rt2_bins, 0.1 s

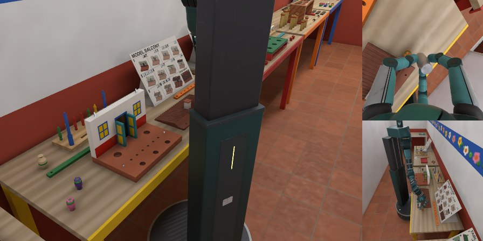R 429 -353 112, 6 -31 -95, -80 -59 14, 23, tips 0 -20 152, 18 11 152, -16 9 152. Base. Camera -789 553 774, 74 -42 -53, -49 -87 0

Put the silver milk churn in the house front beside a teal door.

0 115 132 127 128 128 128 240 128 128 128 128 128 128 128 128 128 128 128 128
